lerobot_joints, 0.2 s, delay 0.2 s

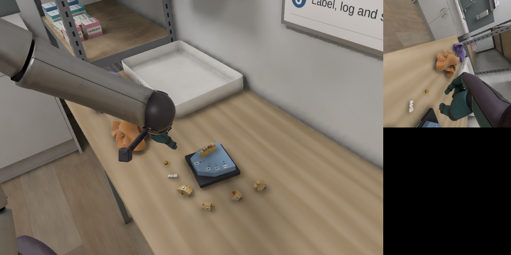R joints -50 32 -50 116 -86 -51 25, 510 163 78, 44 -4 -90, 10 100 0, 13, tips 15 27 124, 15 67 125, 7 43 74, -10 40 66, -22 40 59. Torso joints 678. Camera 134 -365 604, 53 60 -60, 68 -72 -12
{"j1.pos": -49.7, "j2.pos": 32.0, "j3.pos": -49.6, "j4.pos": 116.4, "j5.pos": -86.0, "j6.pos": -50.7, "j7.pos": 25.1, "grip.pos": 13, "thumb_x.pos": 15.2, "thumb_y.pos": 27.2, "thumb_z.pos": 124.3, "index_x.pos": 15.2, "index_y.pos": 66.7, "index_z.pos": 125.5, "middle_x.pos": 6.6, "middle_y.pos": 43.2, "middle_z.pos": 73.6, "ring_x.pos": -9.9, "ring_y.pos": 39.8, "ring_z.pos": 65.8, "little_x.pos": -21.5, "little_y.pos": 39.5, "little_z.pos": 59.1, "t1.pos": 677.8}

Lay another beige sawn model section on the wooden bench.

{"j1.pos": -34.7, "j2.pos": 39.3, "j3.pos": -49.2, "j4.pos": 105.8, "j5.pos": -91.6, "j6.pos": -64.7, "j7.pos": 21.4, "grip.pos": 13, "thumb_x.pos": 15.3, "thumb_y.pos": 27.1, "thumb_z.pos": 124.3, "index_x.pos": 15.2, "index_y.pos": 66.5, "index_z.pos": 125.4, "middle_x.pos": 6.5, "middle_y.pos": 43.4, "middle_z.pos": 73.1, "ring_x.pos": -9.9, "ring_y.pos": 39.9, "ring_z.pos": 66.0, "little_x.pos": -21.3, "little_y.pos": 39.5, "little_z.pos": 59.1, "t1.pos": 677.8}
